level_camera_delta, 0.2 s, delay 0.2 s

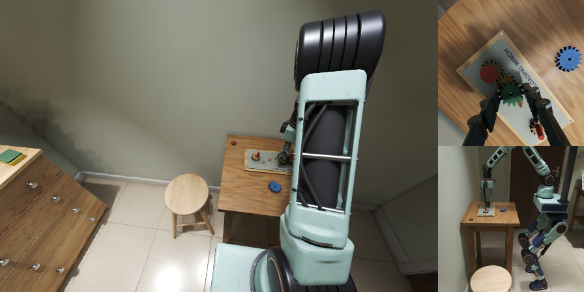R 303 586 480, 1 100 0, -52 0 -85, 46. Base. Camera 667, 0 74 67, 100 0 0

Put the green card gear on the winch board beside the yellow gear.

R488512528501500500495 B500500500
